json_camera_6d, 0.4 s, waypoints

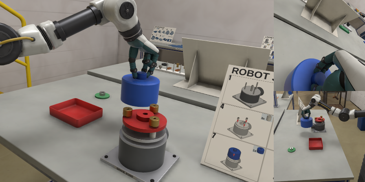R 12 -58 733, -8 94 33, 78 -15 61, 25, tips 15 25 124, 24 63 125, 6 68 125, -10 44 55, -22 42 51. Base. Camera 387, 8 -94 -33
{"arm": {"position": [0.012, -0.058, 0.733], "rotation": [-0.620, -0.306, 0.723, 0.781, -0.148, 0.607], "gripper": 0.025, "thumb": [0.015, 0.025, 0.124], "index": [0.024, 0.063, 0.125], "middle": [0.006, 0.068, 0.125], "ring": [-0.010, 0.044, 0.055], "little": [-0.022, 0.042, 0.051]}, "base": [0.000, 0.000, 0.000]}

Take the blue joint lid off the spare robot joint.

{"arm": {"position": [0.009, 0.009, 0.760], "rotation": [-0.619, -0.305, 0.724, 0.782, -0.152, 0.605], "gripper": 0.011, "thumb": [0.020, 0.065, 0.107], "index": [0.020, 0.041, 0.116], "middle": [0.006, 0.049, 0.116], "ring": [-0.010, 0.044, 0.055], "little": [-0.023, 0.042, 0.051]}, "base": [0.000, 0.000, 0.000]}
